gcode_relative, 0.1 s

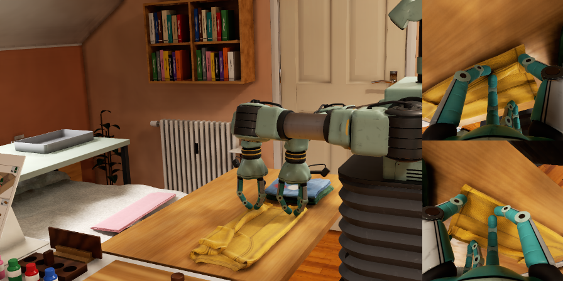R 397 -82 32, 5 0 -100, -1 100 0, 39, tips 0 -58 147, 10 6 147, -11 6 147. L 526 -82 32, -2 1 -100, 0 -100 -1, 39, tips 0 58 147, 11 -6 147, -10 -6 146. Base. Camera -105 1273 558, 48 -85 -21, -87 -49 -5

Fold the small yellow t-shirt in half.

T1 G91 G1 X-0.1 Y0.2 Z-3.5 A0.0 B0.0 C0.0 S38.5
T2 G91 G1 X0.3 Y0.1 Z-3.6 A0.0 B0.0 C0.0 S38.9
